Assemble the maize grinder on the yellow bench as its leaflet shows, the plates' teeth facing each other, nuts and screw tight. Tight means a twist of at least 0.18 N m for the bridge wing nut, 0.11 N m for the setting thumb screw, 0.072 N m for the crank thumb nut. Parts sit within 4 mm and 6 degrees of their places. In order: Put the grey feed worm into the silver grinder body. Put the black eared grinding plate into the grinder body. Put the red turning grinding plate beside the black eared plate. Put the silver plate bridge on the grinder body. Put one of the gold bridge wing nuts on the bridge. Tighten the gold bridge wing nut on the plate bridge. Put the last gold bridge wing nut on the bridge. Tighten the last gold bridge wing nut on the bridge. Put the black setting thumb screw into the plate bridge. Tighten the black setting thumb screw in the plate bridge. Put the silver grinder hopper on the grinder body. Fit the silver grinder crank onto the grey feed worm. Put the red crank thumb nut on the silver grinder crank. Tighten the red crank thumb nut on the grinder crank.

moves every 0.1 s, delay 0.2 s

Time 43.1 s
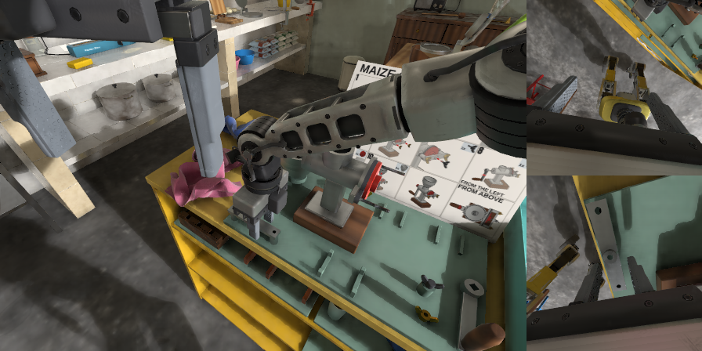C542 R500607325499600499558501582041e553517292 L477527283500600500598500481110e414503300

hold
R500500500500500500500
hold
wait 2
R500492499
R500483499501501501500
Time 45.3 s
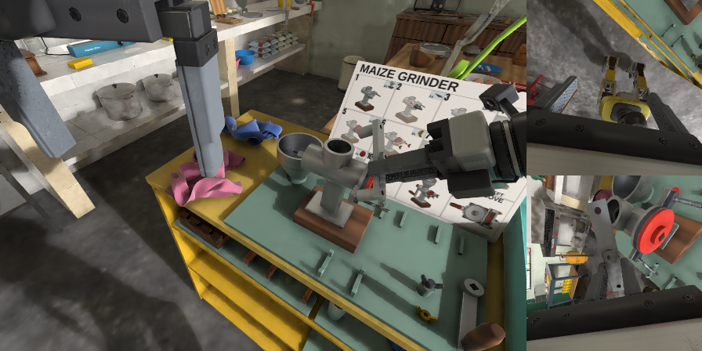C542 R544559314431557544569570517022e625511238 L477527283500600500598500481110e414503301

R530515493497509525500
R523518493498506522500
R520521494498505521500
R517521497498504520500
R512520500499503518500
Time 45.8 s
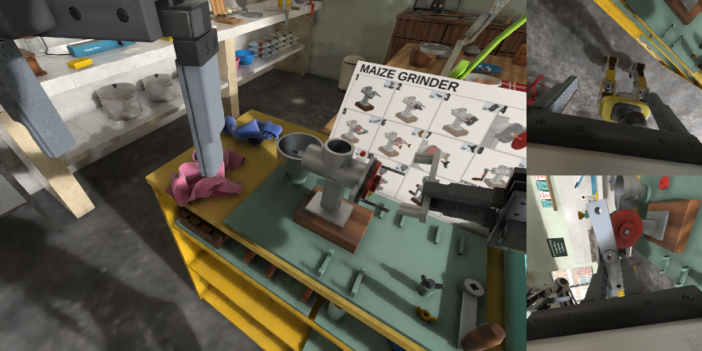C542 R561566309420523555530595504022e630531216 L477527283500600500598500481110e414503300

R506516502499502515500
R501511503499501511500
R495505505500501507500
R490502507500500504500
R490500506
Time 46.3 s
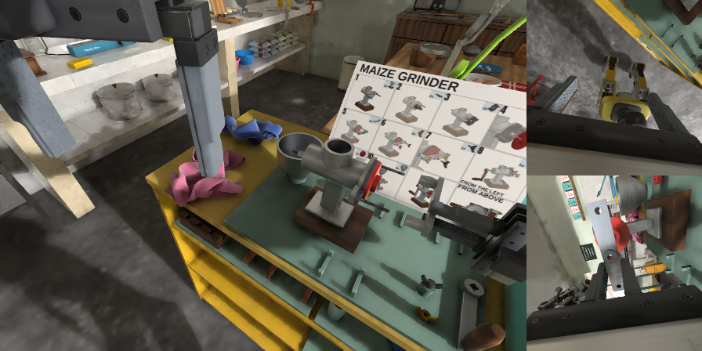C542 R565575310419502558502600500022e630535220 L477527283500600500598500481110e414503300

hold
R498499500
hold
hold
R498499503500500501500
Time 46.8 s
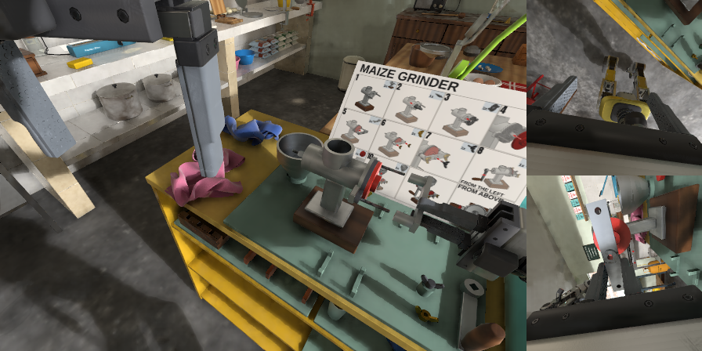C542 R562575312419500558500600500022e629536224 L477527283500600500598500481110e414503301

R497499505
R496499505
R495499503e500498505
R495499503e500497505
R496499503
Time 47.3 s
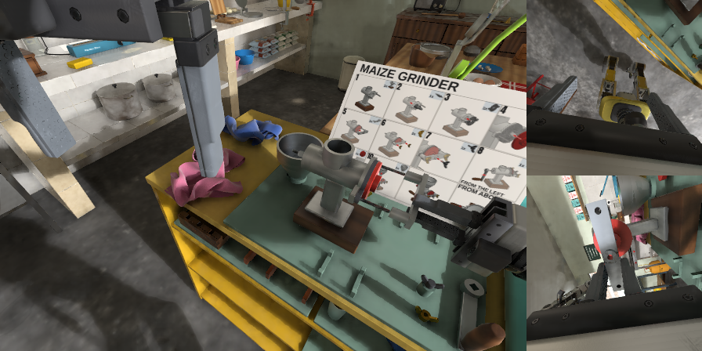C542 R560575313419500558499600500022e629537225 L477527283500600500598500481110e414503300

hold
hold
hold
R494499504
R489500508
R486500509
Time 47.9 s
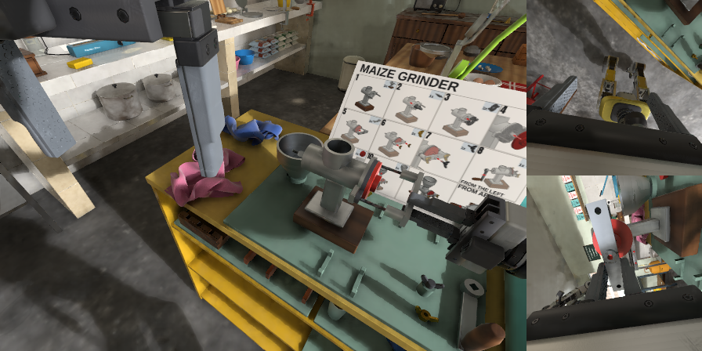C542 R559575314419500558500600500022e629536227 L477527283500600500598500481110e414503300

R487500508
R488500508
R489500507
R492500506
R494499504
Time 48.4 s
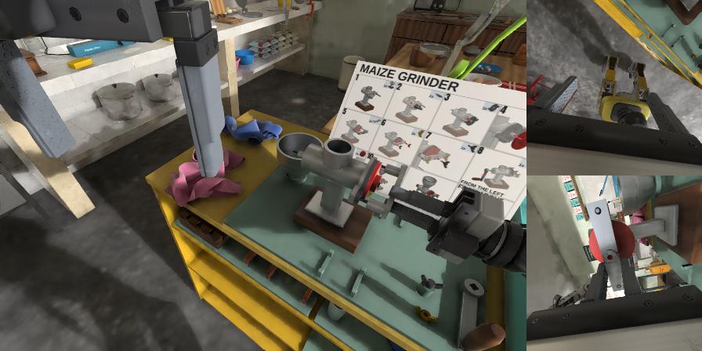C542 R552575319419500558499600500022e628538233 L477527283500600500598500481110e414503301

R497499502
hold
hold
R496499502
R495499503
hold
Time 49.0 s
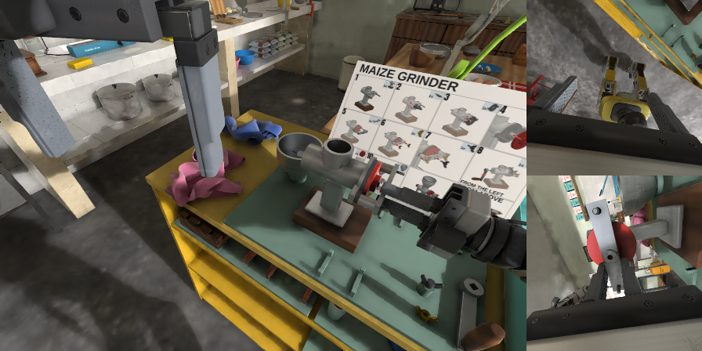C542 R550575320419500558499600500022e627539235 L477527283500600500598500481110e414503301

hold
R494499504
R492499505
hold
hold
hold
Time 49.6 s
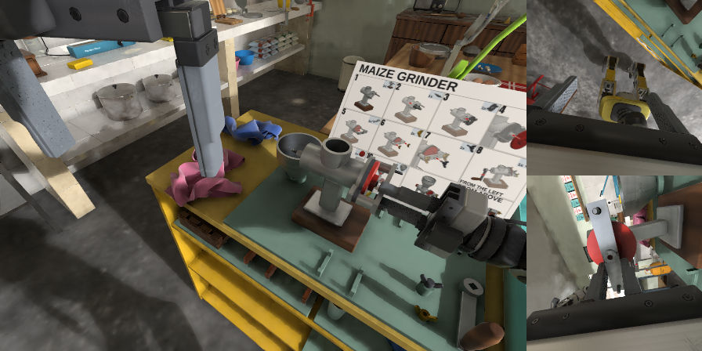C542 R549575321419499559499600500022e627539236 L477527283500600500598500481110e414503301

hold
R498499499
R500499497
R501500497501499500500
hold
R497500500500499500500
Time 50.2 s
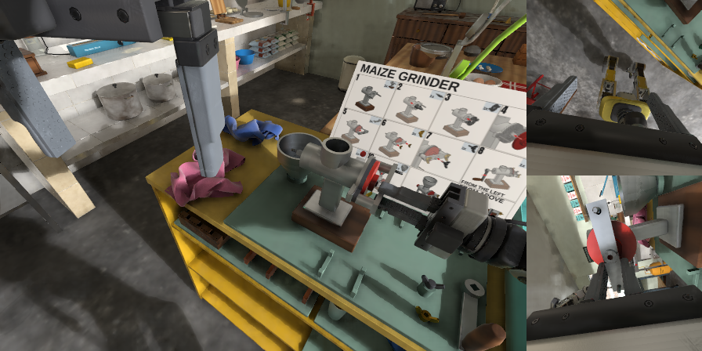C542 R550575320419500559500600500022e627539235 L477527283500600500598500481110e414503300

R494499502
hold
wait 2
R500500500
R502500499
R503500499
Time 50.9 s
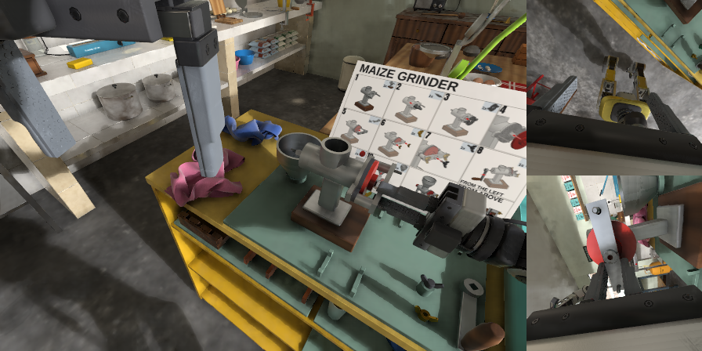C542 R549575321419499558500600500022e627539236 L477527283500600500598500481110e414503301

hold
R499500502
R496499503
R496499503
hold
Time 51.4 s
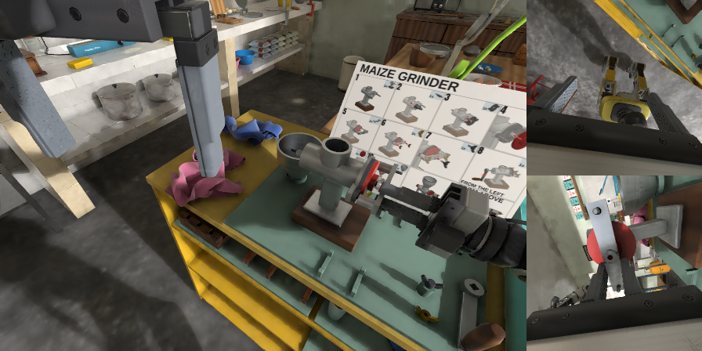C542 R550576321418500558500600500022e627539236 L477527283500600500598500481110e414503301

hold
hold
R498500502500500500517
hold
hold
R500500500
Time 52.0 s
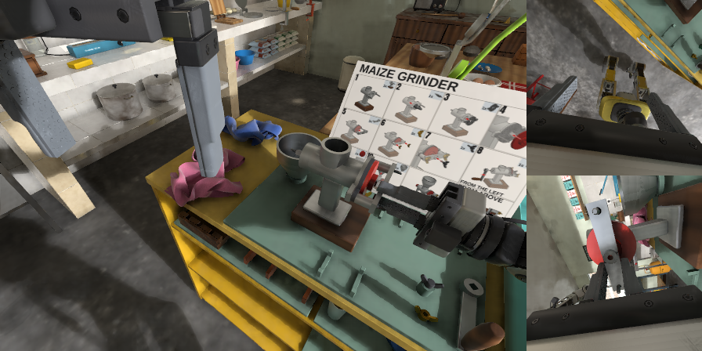C542 R549575321418499558500600500037e627539237 L477527283500600500598500481110e414503301

hold
hold
hold
R510500493500500500503
R519500486500499499497
R520500485501498495500
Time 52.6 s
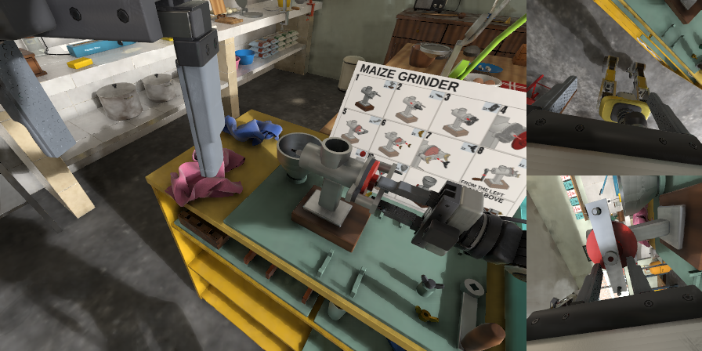C542 R549575322418500558500600500039e627540237 L477527283500600500598500481110e414503300

R514501488502496491500
R511503487504491483500e503484491
R512506483507485475497e503480493
R514507479510479470507e501483493
R514509476511476468500e501489492
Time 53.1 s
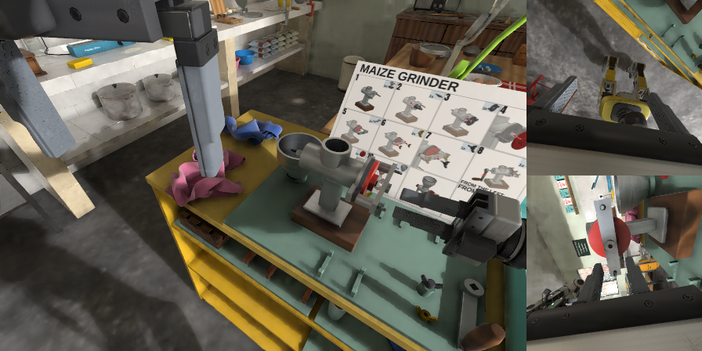C542 R557576314415510552514599504036e629534229 L477527283500600500598500481110e414503300

R514509474512474466500e501493493
R512509472513474465500
R510511471512476463500
R507514470510479462500
R505518471506483460500
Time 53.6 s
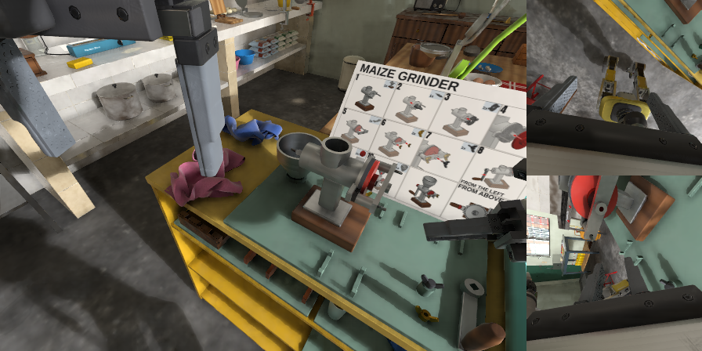C542 R563580303416549525555576535033e630528224 L477527283500600500598500481110e414503300

R504522474504486459500
R504527480501487460500
R504531485498487463500
R504530490495486471500e487491553
R504524495494487480500e487503543
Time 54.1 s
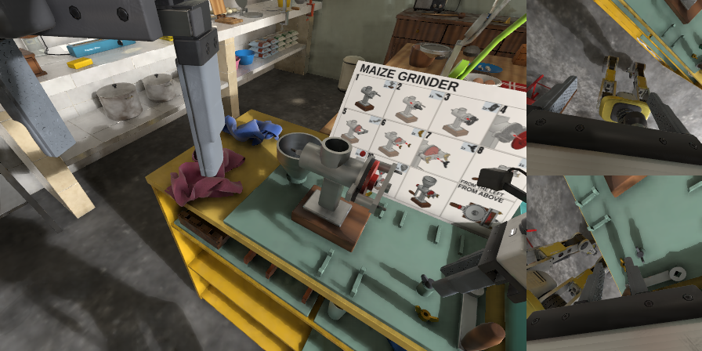C542 R567591287470595510574517566033e629523228 L477527283500600500598500481110e414503301

R502514498496492490500
hold
hold
hold
R500510499499500500500
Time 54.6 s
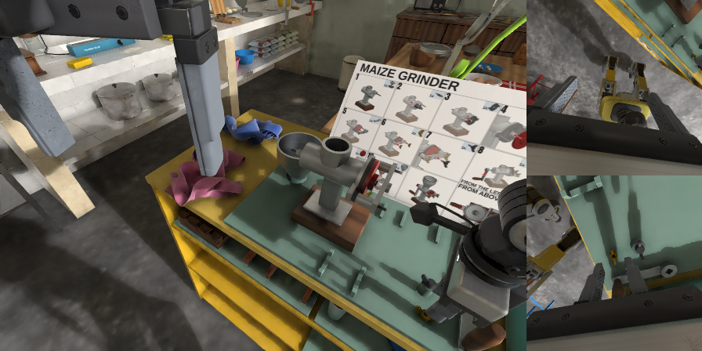C542 R568601284500600501563499577033e624521245 L477527283500600500598500481110e414503300

R500519499
R500521499
R500517500
R500515499
R500513499
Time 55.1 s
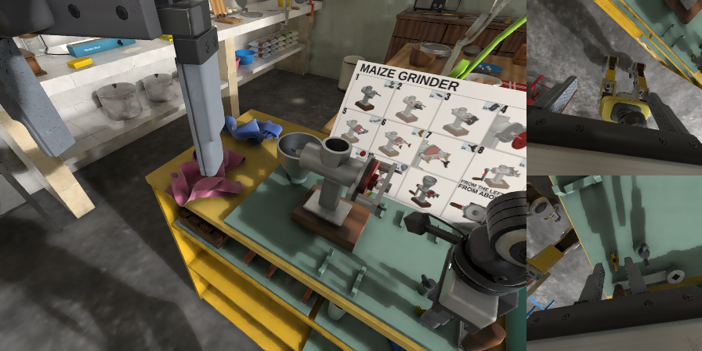C542 R568606284500600500563500577033e624524247 L477527283500600500598500481110e414503300

R500508500
hold
R500500500
R500500500500500501468
hold
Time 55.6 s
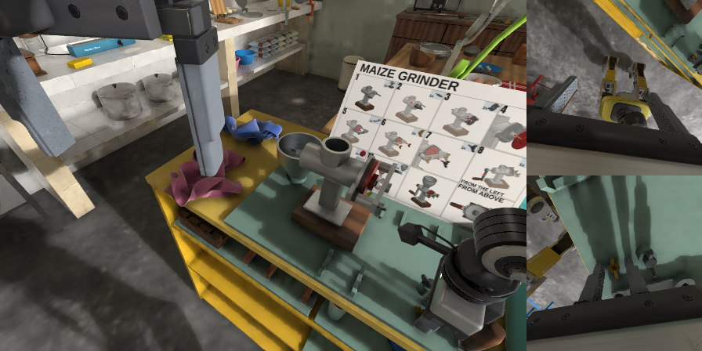C542 R568612284500600500563500577033e623526249 L477527283500600500598500481110e414503300

R500500500500500500500
hold
hold
hold
R500491500
R499483501501501501500
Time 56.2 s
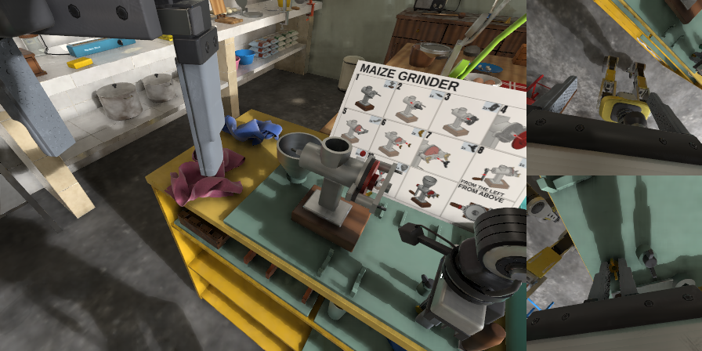C542 R568612284500600500563500577015e623526249 L477527283500600500598500481110e414503300

R498479503503503505500
R497478505505506510500
R495471512507509517500
R492465519508510523500
R490460531507511530500
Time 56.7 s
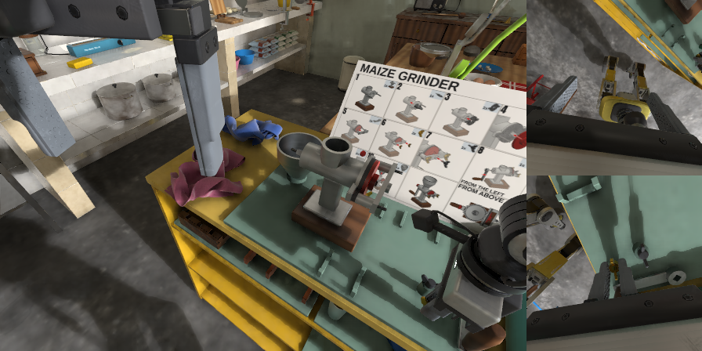C542 R567604285492600504567502574015e626525242 L477527283500600500598500481110e414503300

R489458542505512535500e504501482
R493461548504513538500e501503494
R499467548503515539500e500506500
R507475544502517538500e501513501
R513482539501518537500
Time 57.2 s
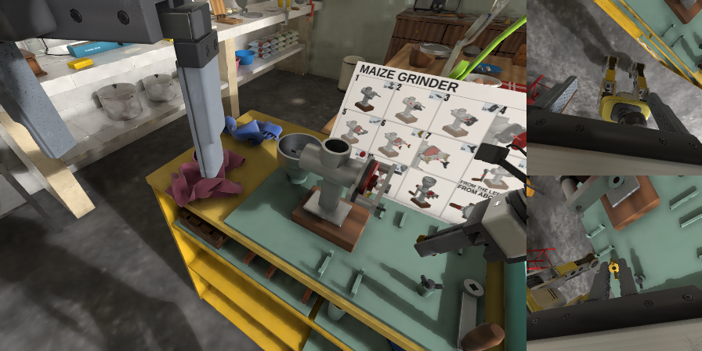C542 R563584303444580521572534561015e629526229 L477527283500600500598500481110e414503301

R517491532502519535500
R518497527503518533500
R515500520503516529500
R510502516503512525500
R503501513503508519500
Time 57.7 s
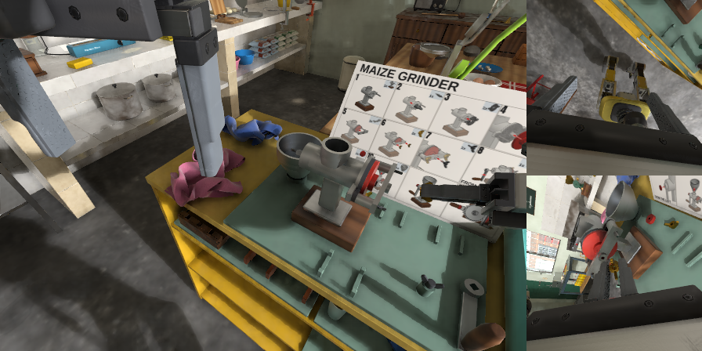C542 R570575322417530547551575542015e629535229 L477527283500600500598500481110e414503301

R496500511502505514500
R490499510501502509500
R488500509501500505500
R491500506
hold
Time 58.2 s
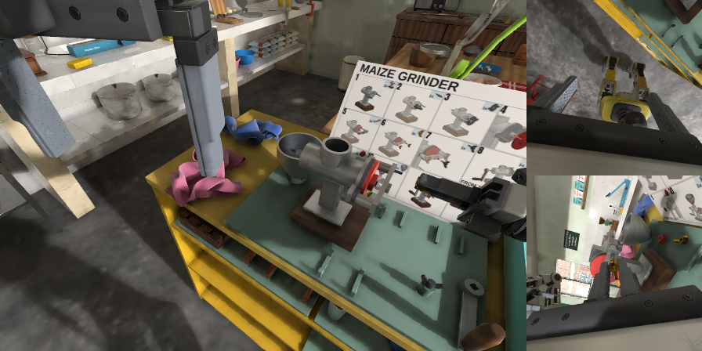C542 R571576329420501559531586540015e627543233 L477527283500600500598500481110e414503301

hold
hold
R499499500
R497498501
R496498502
R496499502
